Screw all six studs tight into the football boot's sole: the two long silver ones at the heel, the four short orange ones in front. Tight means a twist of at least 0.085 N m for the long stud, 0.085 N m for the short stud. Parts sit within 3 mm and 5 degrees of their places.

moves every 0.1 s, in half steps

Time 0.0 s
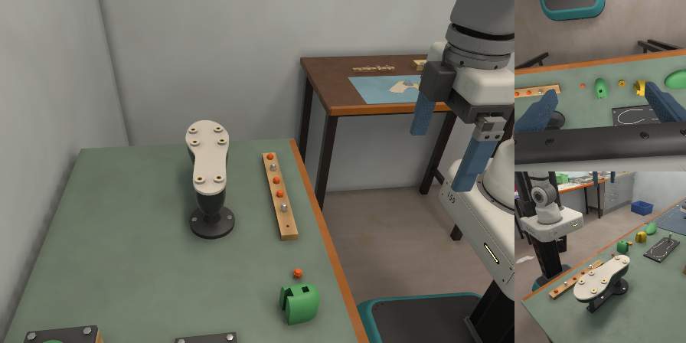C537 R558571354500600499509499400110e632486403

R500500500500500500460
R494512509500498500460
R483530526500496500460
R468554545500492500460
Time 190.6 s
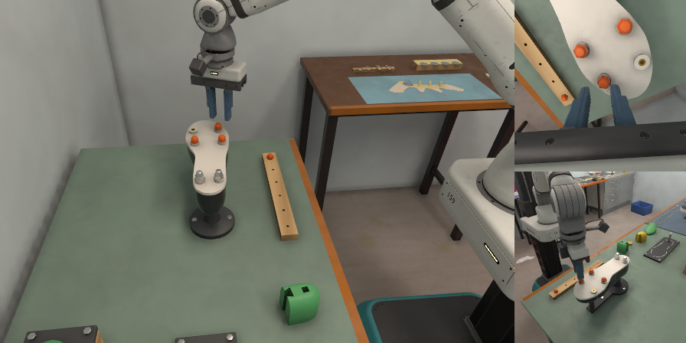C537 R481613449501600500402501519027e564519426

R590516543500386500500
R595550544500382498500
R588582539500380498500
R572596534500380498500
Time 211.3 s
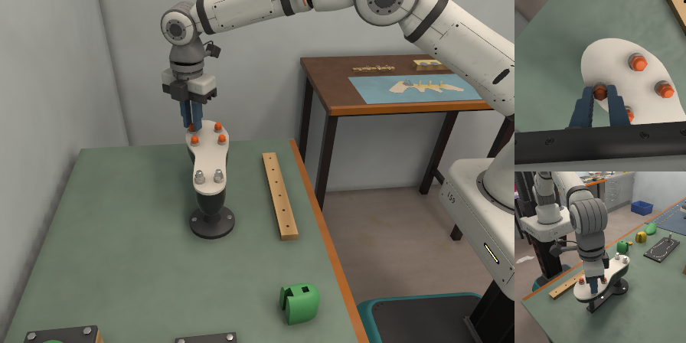C537 R463619446500600500582500443017e551536426

R498498500500624502500
R498498500500624502500
R498498500502624502500
R498498500502624502500
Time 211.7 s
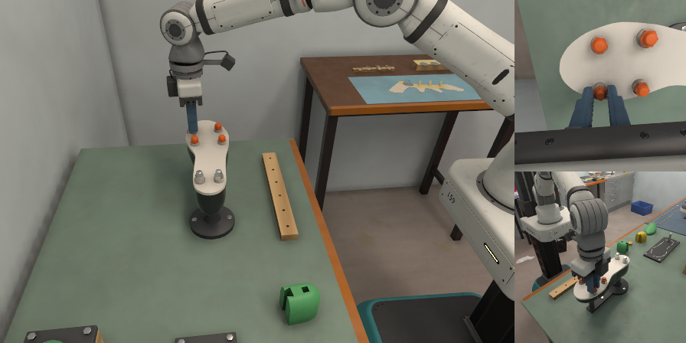C537 R464619446501600500509500400017e551537425

R498498500502624502500
R498498500500624502500
R498498500502624502500
R498498500502624502500
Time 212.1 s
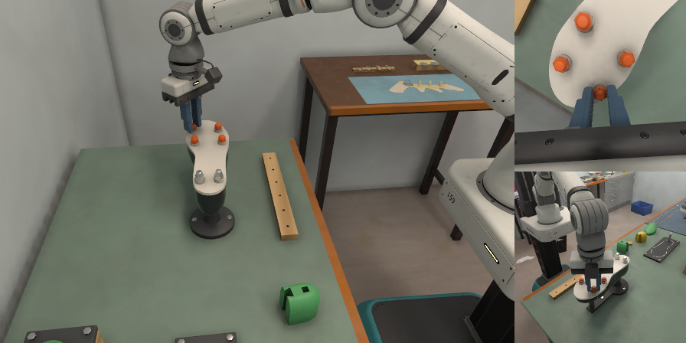C537 R463619446501600500430501429017e551537426

R498498500502624502500
R498498500500624502500
R498498500500624502500
R498498500500624502500
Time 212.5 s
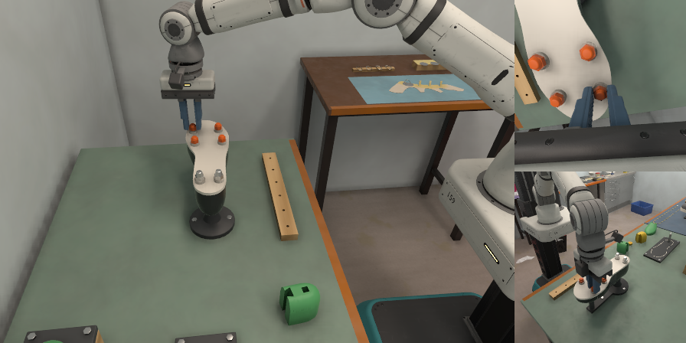C537 R463619446501600499400501509017e551537426

R498498500502624502500
R498498500502622502500
R498498500500622502500
R500498500500622502500
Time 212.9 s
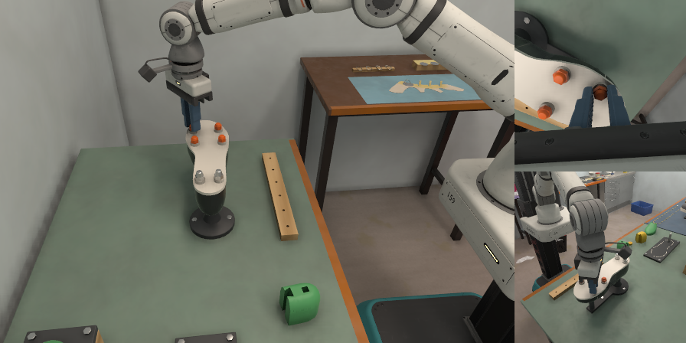C537 R463619446501600499443501582017e551537426

R500498500500622502500
R500498500500596502500
R500498500500550500500
hold
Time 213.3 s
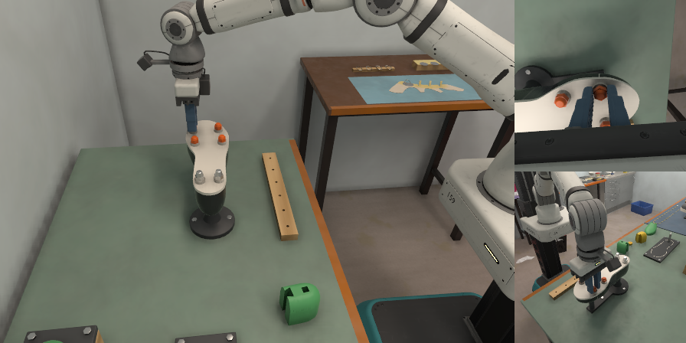C537 R463619446500600499494501600017e551537426

hold
hold
R500498500500500502515
R500498500500500502507
R500498500500500500500
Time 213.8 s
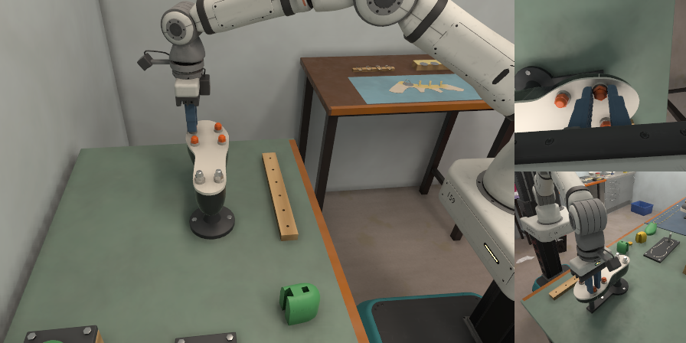C537 R463619446500600499494501600023e551536426

hold
R500500500500474500500
R500500500500428500500
R500500500500392500500
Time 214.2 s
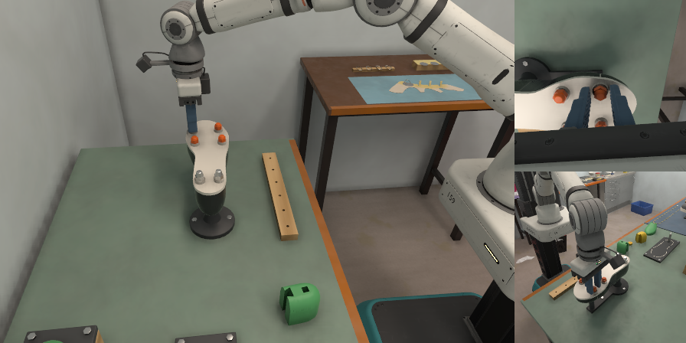C537 R463619446500600499472501596024e551537426

R500500500500380498500
R502500500500378498500
R502500500500378500500
R502500500500378500500
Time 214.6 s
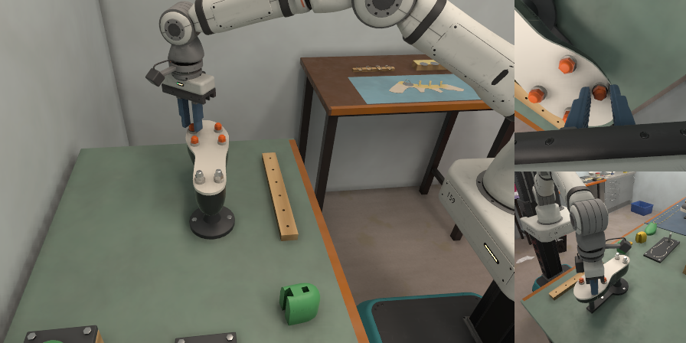C537 R463619446501600500409501540024e551537426

R500498502500378500500
R500500502500380498500
R500500502500380498500
R500500500500378498500
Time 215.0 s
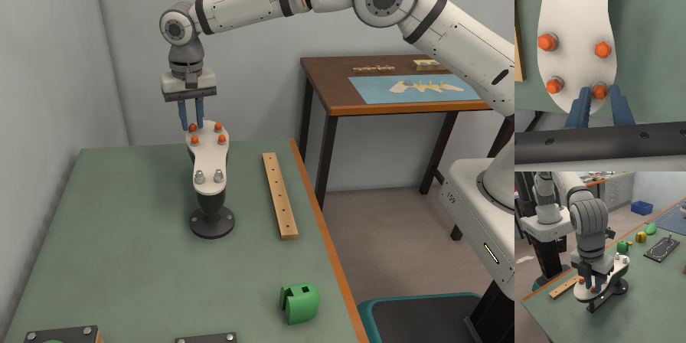C537 R463619446501600500410501456024e551537426

R500498500500378500500
R500500500500378500500
R500500500500378500500
R500500500500378498500
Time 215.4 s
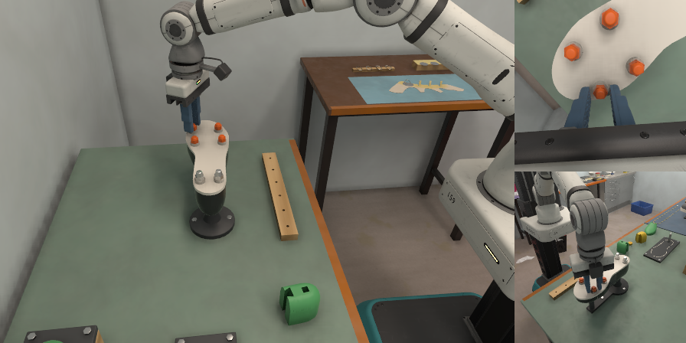C537 R463619446500600501476501403024e551536425

R500498500500378498500
R500498500500378500500
R500500500500380500500
R502500500500380500500
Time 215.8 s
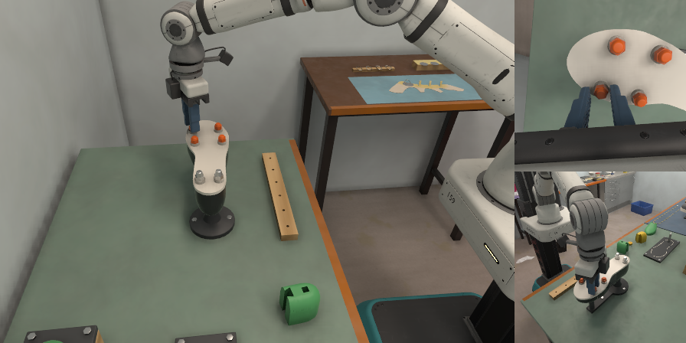C537 R463619446499600500559501419024e551536425

R500500500500378500500
R500498500500378500500
R500498500500378500500
R500500500500378500500
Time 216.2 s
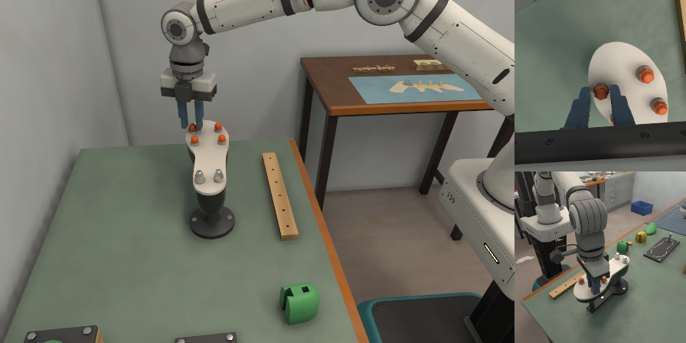C537 R463619446499600500600501493024e551536426

R502500500500378500500
R502500500500406500476
R500498500500452500500
R500498500500486500500
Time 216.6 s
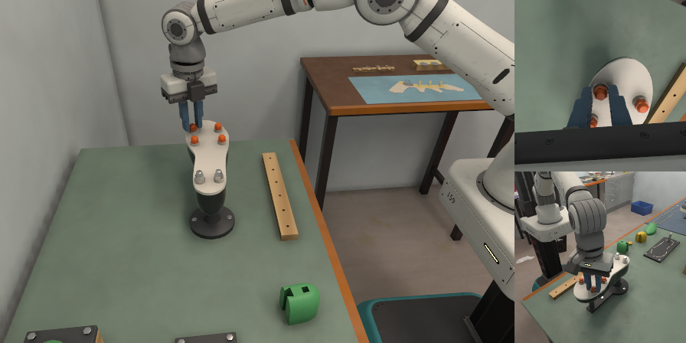C537 R463619446499600499584501555018e552536426

hold
hold
hold
R498500500500526500500
R498500500500572500500
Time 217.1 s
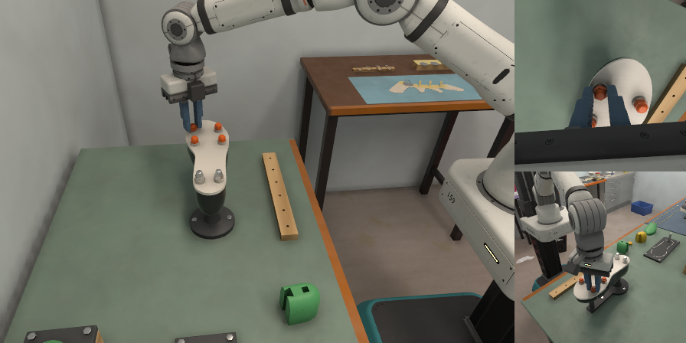C537 R463619446499600499586501550017e551536426

R498500500500608500500
R498500500500622502500
R498500500502624502500
R498498500502624500500
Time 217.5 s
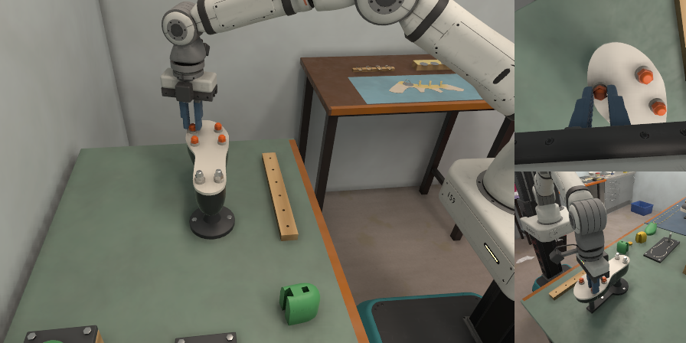C537 R463619446499600500596501472017e552536426

R498498500500624502500
R498498500500624502500
R498498500500622502500
R498498500500622502500
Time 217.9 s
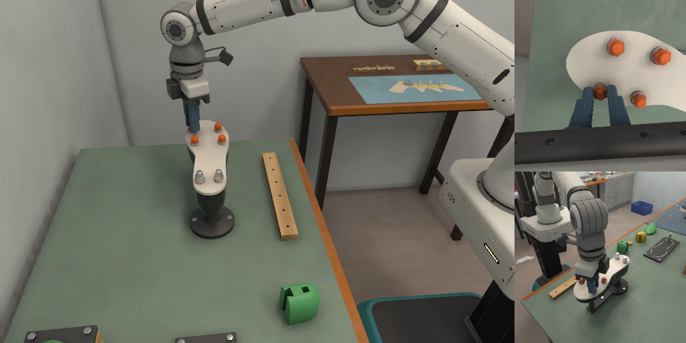C537 R463619446500600501540501409017e551536425

R498498500500624502500
R498498500500624502500
R498498500500622502500
R498498500500622502500
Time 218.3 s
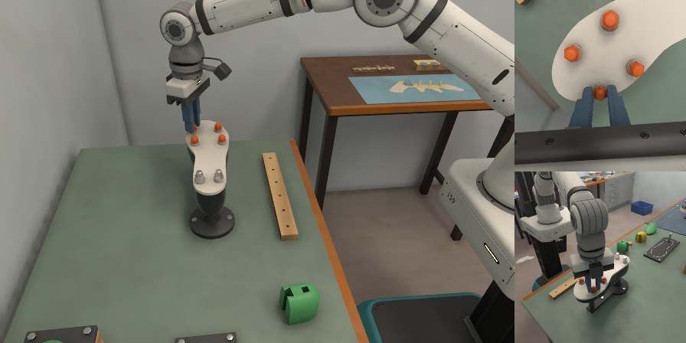C537 R463619446501600500456501410017e551537425

R498498500500624502500
R498498500500624502500
R498498500500624502500
R498498500500624502500
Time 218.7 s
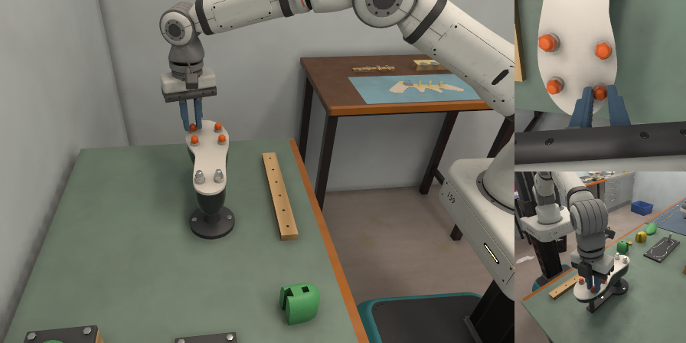C537 R463619446501600500403501476017e551537426

R498498500500622502500
R498498500500622502500
R498498500500624500500
R498498500500624500500
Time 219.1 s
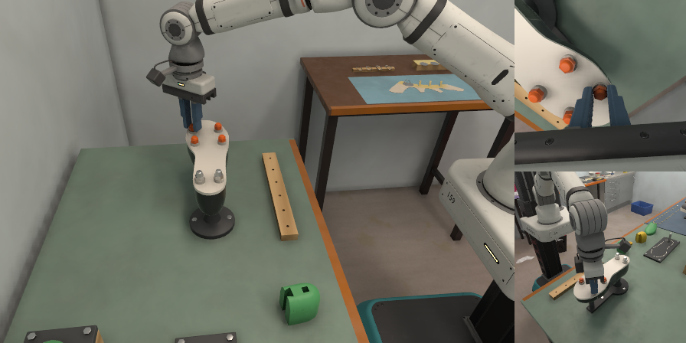C537 R463619446501600499419501559017e551537426

R500498500502622502500
R500498500502622502500
R500498500500596502500
R500498500500550500500
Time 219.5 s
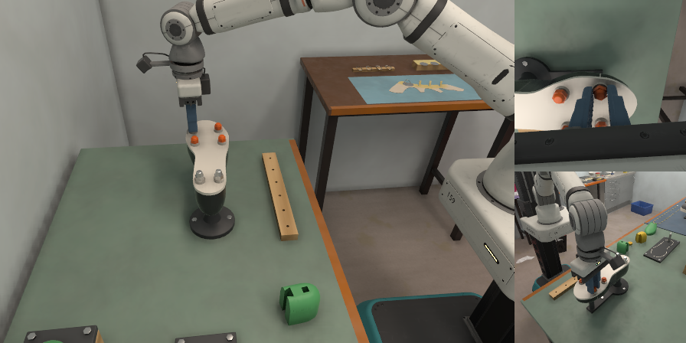C537 R463619446500600499487501599017e551537426

hold
R500498500500502500500
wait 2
R500498500500500500514
R500498500500500500507
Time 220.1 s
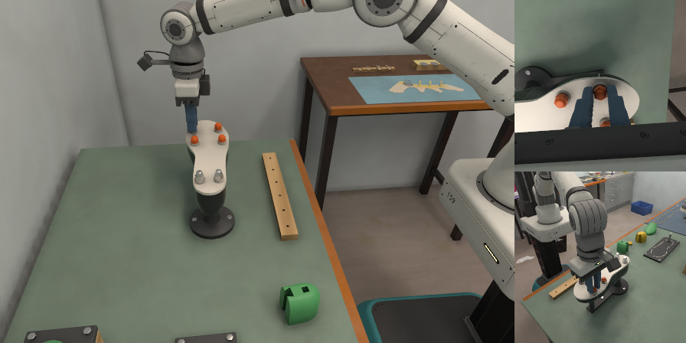C537 R463619446500600499494501600017e551537426

hold
hold
R500500500500474500500
R500500500500428500500
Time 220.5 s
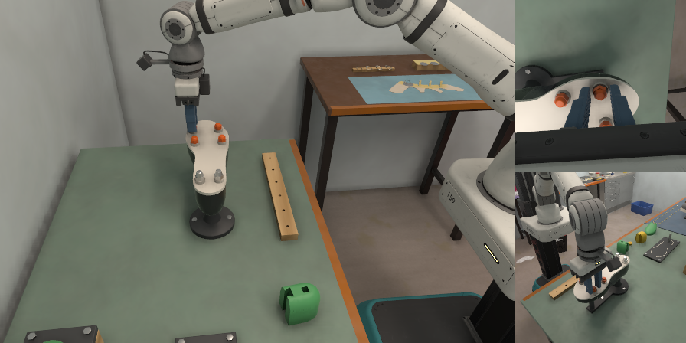C537 R463619446500600499488501599024e551537426

R500500500500392500500
R500500500500380500500
R502500500500378500500
R502500500500378498500
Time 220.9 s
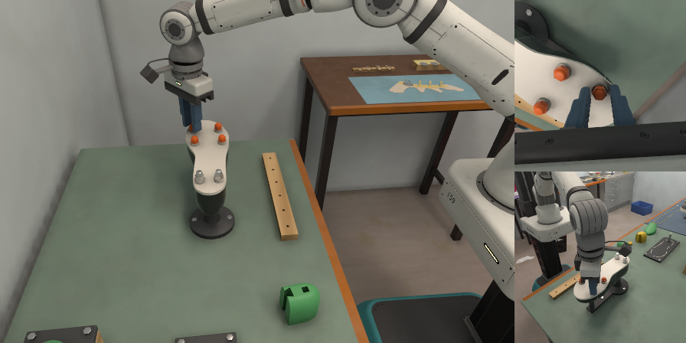C537 R463619446500600500420500560024e551537426

R500500500500378498500
R500500500500378498500
R500500500500378500500
R502498500500378500500
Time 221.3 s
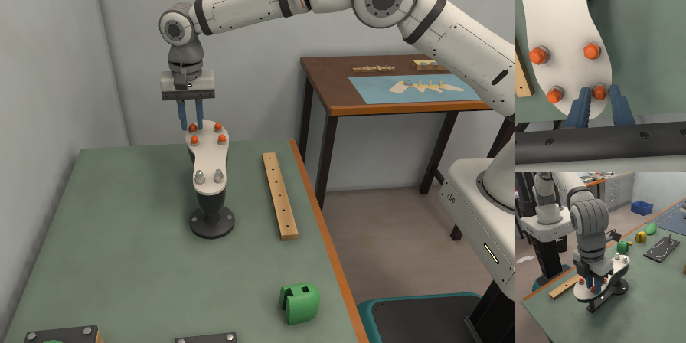C537 R463619446501600500403501476024e551537425

R500498502500378498500
R500500502500380498500
R500500500500380500500
R500500500500378500500
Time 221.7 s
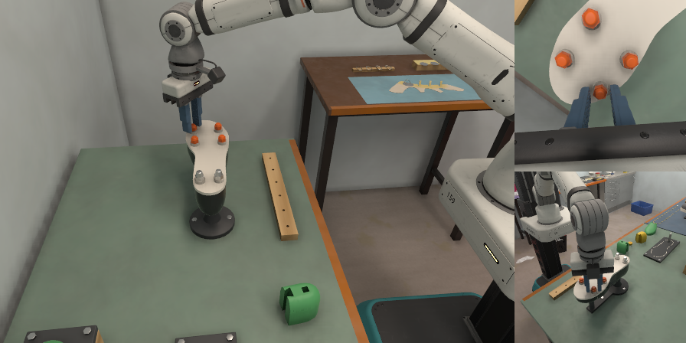C537 R463619446500600501455501411024e551537425

R500498500500378498500
R500500500500378498500
R500500500500378500500
R502498500500378500500
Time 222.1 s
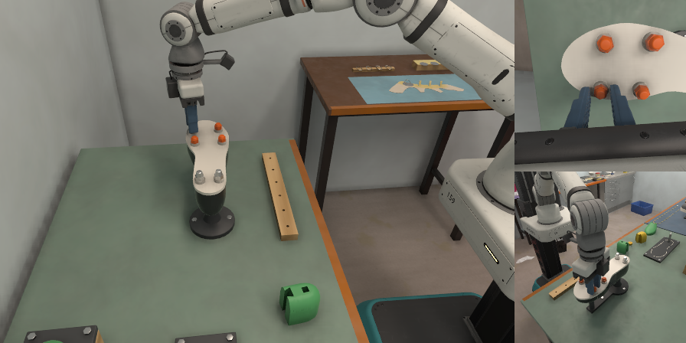C537 R463619446500600501540501408024e551536425

R500498500500378500500
R500500500500380500500
R500500500500380500500
R500500500500378498500
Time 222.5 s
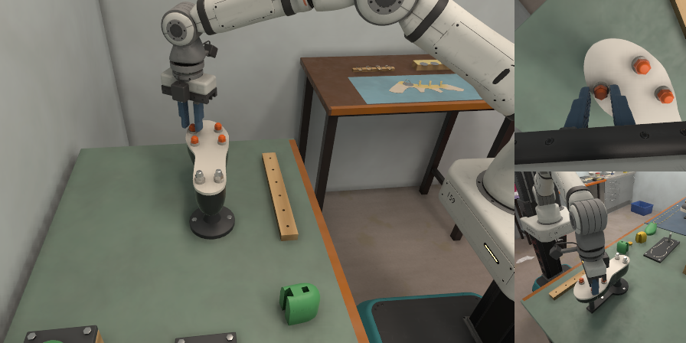C537 R463619446499600500596501471024e552536426

R500500500500378498500
R500500500500378500500
R502498500500404500476
R502498500500450500500
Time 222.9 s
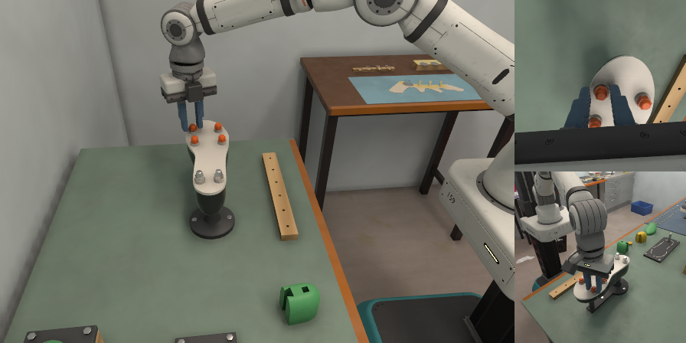C537 R463619446500600500587501550024e551536426

R500500500
hold
hold
hold
R498500500500526502500
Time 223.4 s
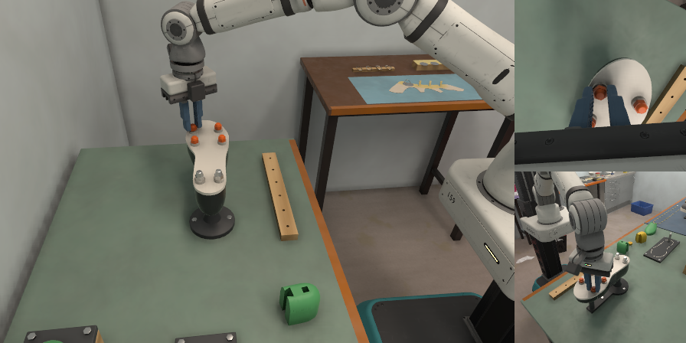C537 R463619446500600500583500556017e551536426

R498500500500570502500
R498500500500602502500
R498500500500614502500
R498500500500616502500
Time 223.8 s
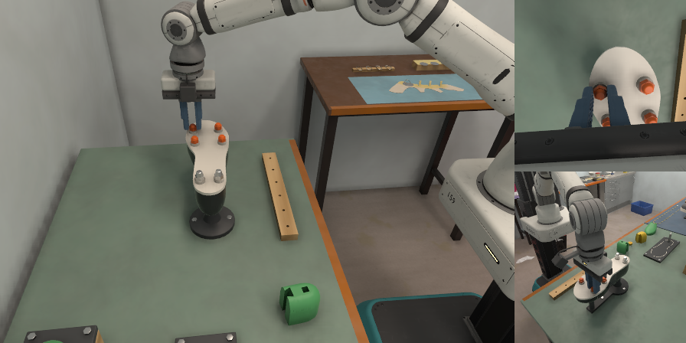C537 R463619446500600500600500497017e551536426

R498500500500616502500
R498500500500616502500
R498500500500616502500
R498500500500616502500
